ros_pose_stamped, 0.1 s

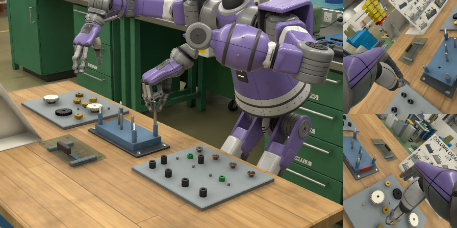R 476 -267 162, 1 -1 -100, 90 43 0, 96, tips 15 -12 123, 24 106 124, 6 106 125, -10 41 66. L 540 173 157, 4 -2 -100, -88 48 -4, 0, tips 15 -38 124, 16 -57 125, 7 -45 62, -10 -43 56. Base. Camera 1408 1311 662, -59 -73 -34, -78 63 1
right_pose: {position: {x: 0.4756, y: -0.2670, z: 0.1621}, orientation: {x: 0.533, y: 0.846, z: -0.001, w: 0.004}}
right_gripper: {position: 0.0960}
right_thumb: {thumb_x: 0.0154, thumb_y: -0.0125, thumb_z: 0.1226}
right_index: {index_x: 0.0237, index_y: 0.1063, index_z: 0.1241}
right_middle: {middle_x: 0.0061, middle_y: 0.1062, middle_z: 0.1254}
right_ring: {ring_x: -0.0101, ring_y: 0.0407, ring_z: 0.0659}
left_pose: {position: {x: 0.5404, y: 0.1735, z: 0.1571}, orientation: {x: -0.511, y: 0.859, z: -0.018, w: 0.011}}
left_gripper: {position: 0.0000}
left_thumb: {thumb_x: 0.0152, thumb_y: -0.0382, thumb_z: 0.1240}
left_index: {index_x: 0.0160, index_y: -0.0565, index_z: 0.1250}
left_middle: {middle_x: 0.0069, middle_y: -0.0451, middle_z: 0.0624}
left_ring: {ring_x: -0.0100, ring_y: -0.0427, ring_z: 0.0558}
base: {forward: 0.0000, left: 0.0000, turn_left: 0.000}

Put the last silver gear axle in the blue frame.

right_pose: {position: {x: 0.4756, y: -0.2671, z: 0.1623}, orientation: {x: 0.533, y: 0.846, z: 0.000, w: 0.004}}
right_thumb: {thumb_x: 0.0156, thumb_y: -0.0117, thumb_z: 0.1229}
right_index: {index_x: 0.0239, index_y: 0.1059, index_z: 0.1236}
right_middle: {middle_x: 0.0061, middle_y: 0.1064, middle_z: 0.1253}
right_ring: {ring_x: -0.0101, ring_y: 0.0406, ring_z: 0.0655}
left_pose: {position: {x: 0.5298, y: 0.1205, z: 0.1551}, orientation: {x: -0.504, y: 0.864, z: -0.018, w: 0.011}}
left_thumb: {thumb_x: 0.0160, thumb_y: -0.0457, thumb_z: 0.1220}
left_index: {index_x: 0.0170, index_y: -0.0485, index_z: 0.1223}
left_middle: {middle_x: 0.0069, middle_y: -0.0451, middle_z: 0.0622}
left_ring: {ring_x: -0.0100, ring_y: -0.0428, ring_z: 0.0557}
base: {forward: -0.0001, left: 0.0000, turn_left: 0.000}
